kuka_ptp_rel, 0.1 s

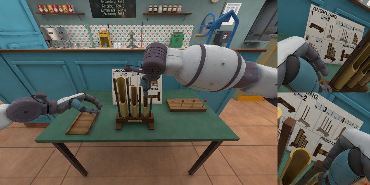R joints 127 39 -81 120 58 -94 85, 711 -41 223, 2 3 -100, 99 -12 2, 0, tips 22 45 153, 26 65 154, 9 56 80. L joints 75 84 -48 127 95 -24 53, 637 226 176, 1 -83 -56, -100 -1 0, 20, tips 21 -38 153, 30 -78 154, 5 -78 155. Torso joints 293. Base. Head 0 33. Camera 263 0 522, 84 0 -55, 0 -100 0

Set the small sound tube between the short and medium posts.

R: PTP_REL {A1 -0.12, A2 0.07, A3 -0.05, A4 0.08, A5 -0.12, A6 0.05, A7 0.04}
